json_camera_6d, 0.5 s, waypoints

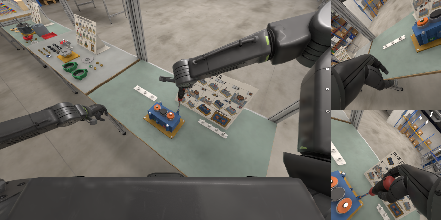R 82 -93 544, 0 56 83, 34 -78 52, 26, tips 13 20 104, 20 59 105, 5 58 105, -9 36 47, -18 36 42. L -322 37 586, 0 56 83, -17 82 -55, 10, tips 13 -24 105, 13 -56 106, 5 -37 62, -9 -34 55, -18 -33 50. Base. Head 0 56. Camera 1549, 0 -56 -83
{"right": {"position": [0.082, -0.093, 0.544], "rotation": [-0.940, -0.281, 0.192, 0.341, -0.781, 0.524], "gripper": 0.026, "thumb": [0.013, 0.020, 0.104], "index": [0.020, 0.059, 0.105], "middle": [0.005, 0.058, 0.105], "ring": [-0.009, 0.036, 0.047], "little": [-0.018, 0.036, 0.042]}, "left": {"position": [-0.322, 0.037, 0.586], "rotation": [0.986, 0.141, -0.093, -0.169, 0.816, -0.552], "gripper": 0.010, "thumb": [0.013, -0.024, 0.105], "index": [0.013, -0.056, 0.106], "middle": [0.005, -0.037, 0.062], "ring": [-0.009, -0.034, 0.055], "little": [-0.018, -0.033, 0.050]}, "base": [0.000, 0.000, 0.000], "head": [0.001, 0.976]}

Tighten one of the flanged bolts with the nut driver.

{"right": {"position": [0.081, -0.093, 0.546], "rotation": [-0.950, -0.257, 0.176, 0.312, -0.788, 0.530], "gripper": 0.011, "thumb": [0.016, 0.041, 0.097], "index": [0.018, 0.047, 0.102], "middle": [0.005, 0.048, 0.102], "ring": [-0.009, 0.036, 0.047], "little": [-0.018, 0.036, 0.042]}, "left": {"position": [-0.322, 0.037, 0.586], "rotation": [0.986, 0.141, -0.093, -0.169, 0.816, -0.552], "gripper": 0.010, "thumb": [0.013, -0.023, 0.105], "index": [0.013, -0.055, 0.106], "middle": [0.005, -0.036, 0.062], "ring": [-0.009, -0.034, 0.055], "little": [-0.018, -0.033, 0.050]}, "base": [0.000, 0.000, 0.000], "head": [-0.002, 0.976]}
